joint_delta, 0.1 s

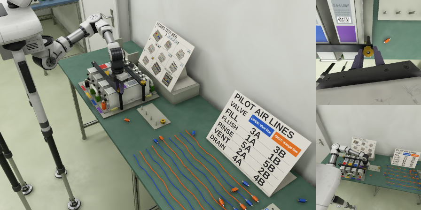R joints -17 106 87 120 75 85 -117, 538 -288 155, 0 0 -100, 25 -97 0, 29. Torso joints 671. Base. Camera 53 -1466 1082, 41 65 -64, 85 -53 1

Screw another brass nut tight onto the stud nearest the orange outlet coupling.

R503464483499524532802472 B500500500
